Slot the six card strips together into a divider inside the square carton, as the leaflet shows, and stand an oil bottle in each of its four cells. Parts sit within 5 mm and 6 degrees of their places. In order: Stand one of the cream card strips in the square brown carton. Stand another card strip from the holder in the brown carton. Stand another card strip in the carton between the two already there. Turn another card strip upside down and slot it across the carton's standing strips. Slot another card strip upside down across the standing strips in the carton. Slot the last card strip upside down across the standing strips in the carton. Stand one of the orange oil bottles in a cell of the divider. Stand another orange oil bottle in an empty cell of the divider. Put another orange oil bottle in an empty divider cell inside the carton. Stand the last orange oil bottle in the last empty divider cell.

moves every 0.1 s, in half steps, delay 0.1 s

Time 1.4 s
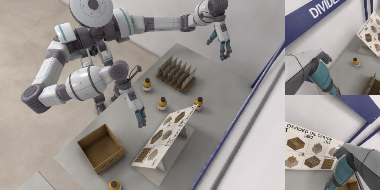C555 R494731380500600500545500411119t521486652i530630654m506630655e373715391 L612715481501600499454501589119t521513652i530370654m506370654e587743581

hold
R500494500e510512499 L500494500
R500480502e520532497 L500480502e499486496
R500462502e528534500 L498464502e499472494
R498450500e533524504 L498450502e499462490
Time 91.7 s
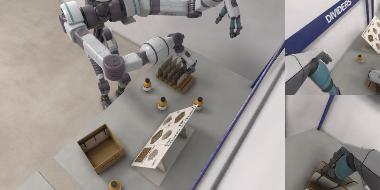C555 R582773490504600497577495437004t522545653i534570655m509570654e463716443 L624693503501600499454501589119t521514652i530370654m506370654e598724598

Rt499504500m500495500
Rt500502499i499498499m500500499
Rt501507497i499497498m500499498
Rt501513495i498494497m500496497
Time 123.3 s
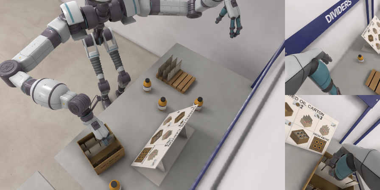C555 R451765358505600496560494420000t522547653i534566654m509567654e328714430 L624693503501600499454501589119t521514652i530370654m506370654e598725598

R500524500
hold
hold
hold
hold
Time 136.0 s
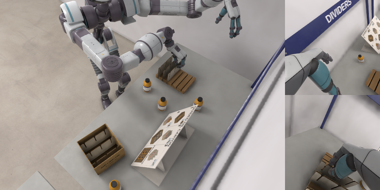C555 R566773503504600496577495437000t522548653i534568654m509568654e461716442 L624693503501600499454501589119t521514652i533371654m509370654e598725598

R500472500 Lt500494501i500510501m500507500
R498452500 Lt500490501i500512500m500510500
R498436500e497464496 Lt500489501i500511500m500511500
R500418500e497452496 Lt500489500i500510500m500511500
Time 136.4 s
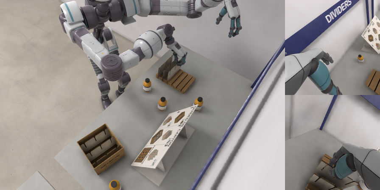C555 R566766503504600496577495437000t522548653i534568654m509568654e461714441 L624693503500600499454501589105t522506653i534383655m509378654e598725598

R500402500500500500500e496418499 Lt500489500i500510500m500511500
R495398491504498497500e481412491 L491496493498500500500t500489500i500511500m500511500e499494508
R482404474507496491500e456456472 L475490483494500503500t500489500i500511500m500511500e500484512
R463422449512494484500e422504444 L453482466490500503500t500489500i500511500m500511500e500476516
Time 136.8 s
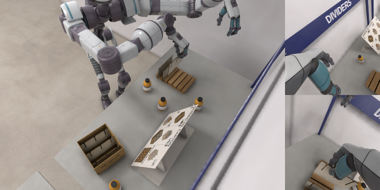C555 R566746502506600498578494437000t522548653i534568654m508568654e459699441 L623692502500600498454502589078t522492653i534395655m509392654e598724598

R447440424519492477500e384534423 L432478449485500506500t500490500i500511500m500512500e502480500
R439450409524490472500e358550419 L421472440483500508500t500491500i500511500m501512500e503496481
R437454408524490470500e349560426 L417472437481502509500t500491500i500511500m501512500e503508461
R439454409524490470500e346564440 L417472439479502509500t500491500i500511500m500511500e503514449
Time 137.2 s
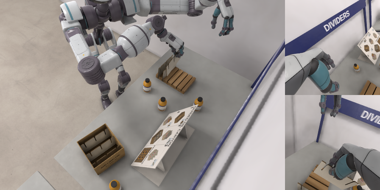C555 R555732488523597512580488441000t522548653i534568654m508568654e437703427 L608687491496599488454509588052t522480653i534409655m509406654e599721598

R439456411524490470500e346564454 L419472442479500509500t500490500i500511500m500511500
R439456411524490470500 L419470440481500509500t500490500i500505500m500511500
R439456409524490470500 L417470439481502509500t500489500i500505500m500505500
R439458409526490470500 L417472437481502509500t500490500i500504500m500505500
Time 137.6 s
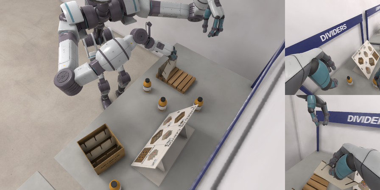C555 R543721470541586530581480445000t522548653i534568654m508568654e405716417 L590680478490596473453519586029t522469654i534420655m509420655e599723586

R439458409526488470500e373558501 L417474439481500509500t500497499i500504499m500503499
R441458411524488468500e382550508 L417472439479500509500t501487496i499510498m499510497
R442458413524490468500e397548514 L417472441479500509500t500498500i500501500m500501500
R442458413526490470500 L419472440481500509500t500494499i500502500m500502500
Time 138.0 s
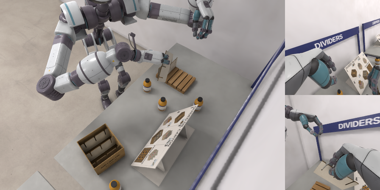C555 R531711453556569547580471447000t522548653i534568654m508568654e379727417 L572674464484590460452529583011t522458652i533427654m509427653e598726571

R443458411526490470500 L419474438481502509500t501488497i499504499m500504499
R443460409526490470500 L419476436481502509500t499502501i500497501m500498501
R445462409526488470500 L417474437479500509500
R445460411524488468500 L417472439479500509500i501495501
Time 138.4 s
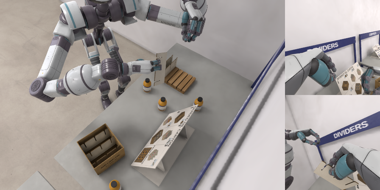C555 R519700435564546562577463447000t522548653i534568654m508568654e363738421 L554668450478582448451537579005t522453651i533427654m509427654e595727555

R446460413524490468500 L417474439481500509500
R446462413526490470500 L417474439481500507500
R446462415526488470500 L417474439479502507500
R446462415526488468500 L417474439479502509500
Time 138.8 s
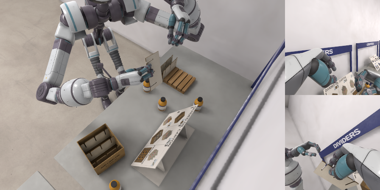C555 R507689417566520572572456446000t522548653i534568654m508568654e363754426 L536662437474573437449545573015t521460653i534424654m509424655e590727538

R448460414526490468500e547552518 L419474438479500509500
R448460414524490470500e550540513 L417474437479500509500
R448460414524488470500e556532510 L417474439479500509500
R450462416526488468500 L417476439479500507500
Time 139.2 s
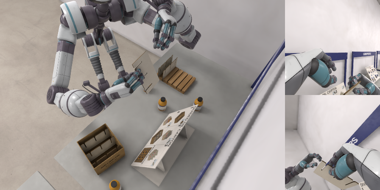C555 R493677397561489579565449443000t522548653i534568654m508567654e376767430 L515654422468560426446552566015t521460653i534424654m509424655e578729517

R450460416526488468500e587530514 L417476437481500507500e448504430
R450462418524488470500e595524513 L419476438481500509500e435514424
R453462422524490470500e594512511 L423476442481500509500e429522425
R460468433521492475500e584504509 L432482449483500506500e440518442
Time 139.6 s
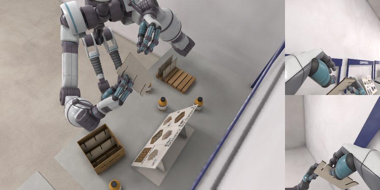C555 R483668382551467580559446440000t522548653i534568654m508567654e389770432 L500649410465549420443557559015t521460653i534424654m509424655e569729505

R473476451516492482500 L450484462487500506500
R486488472511494488500 L473490479490500503500
R497494490 L491496493
hold
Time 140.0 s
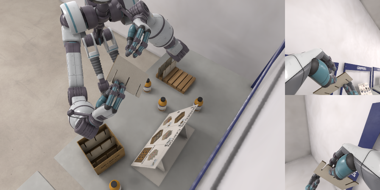C555 R476663373542454578555445437000t522548653i534568654m508567654e401769432 L490646403464541416441560555015t521460653i534424654m509424655e559732495

hold
hold
hold
L496514488498498502500
L493526479497496505500
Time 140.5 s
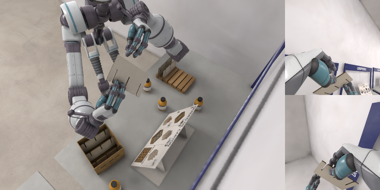C555 R477663373542453578555445437000t522548653i534568654m508567654e401770433 L490646403464541416441560555015t521460653i534424654m509424655e558732495

L490528473497498505500
L488520473
L489516475
L489512479
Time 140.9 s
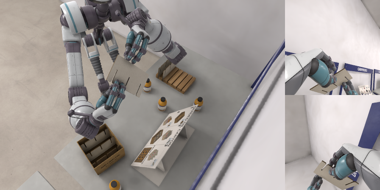C555 R477663373542453578555445437000t522548653i534568654m508567654e401770433 L489651398464538415439559553015t521460653i534424654m509424655e555737494

R500500500 L492506489
hold
L500500500
hold
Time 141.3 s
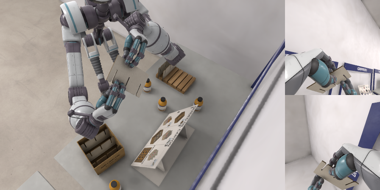C555 R477663373542453578555445437000t522548653i534568654m508567654e401770433 L487652395464538415439559553015t521460653i534424654m509424655e553738493

Lt500497500i500501500m500502500
Lt500494500i500505500m500505500
Lm500505500
Lt500495500i500505500m500506500
Lt500495500i500505500m500506500
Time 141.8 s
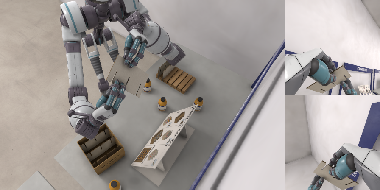C555 R477663373542453578555445437000t522548653i534568654m508567654e401770433 L487652395464538415439559553006t521455653i534428655m509428655e553738493

Lt500495500i500505500m500506500
Lt501500500i500505500m500501500
Lt501495498i499502499m500503498
Lt502486495i498505497m499506496
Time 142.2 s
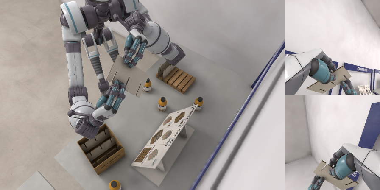C555 R477663373542453578555445437000t522548653i534568654m508567654e401770433 L487652395464538415439560553001t521454654i534432655m509432655e553738493

Lt502478492i498507496m499509495
Lt502478491i498509496m499510495
Lt504479492
hold
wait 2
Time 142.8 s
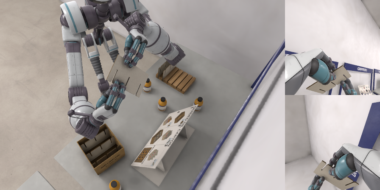C555 R477663373542453578555445437000t522548653i534568654m508567654e401770433 L487652395464538415439560553000t522451653i533432654m509432654e553738493

hold
Lt504480493
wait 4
Rt501508498i499496499m500496499
Rt499500500i500499500m500499500
Rt500499500i500501500m500501500
hold
Rt500500499i500501499m500501499
Rt500499500i500501500m500502500
Rt500495500i500506500m500505500
